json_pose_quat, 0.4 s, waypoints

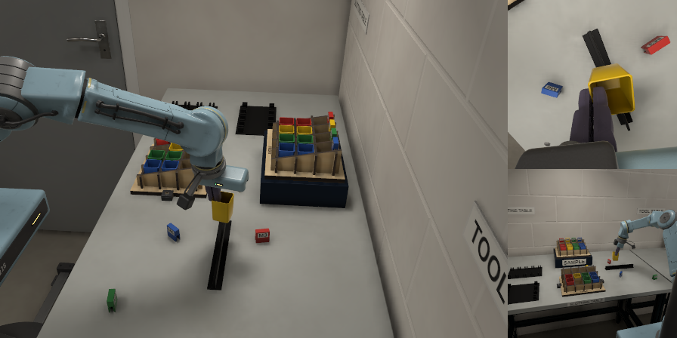R 673 18 126, 6 25 -97, 98 -21 0, 2. Base. Camera 782 -785 731, -2 83 -55, 100 4 2
{"arm": {"position": [0.673, 0.018, 0.126], "rotation": [0.080, -0.772, -0.623, -0.102], "gripper": 0.002}, "base": [0.000, 0.000, 0.000]}

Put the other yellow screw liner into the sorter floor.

{"arm": {"position": [0.590, 0.141, 0.144], "rotation": [0.084, -0.747, -0.653, -0.096], "gripper": 0.000}}
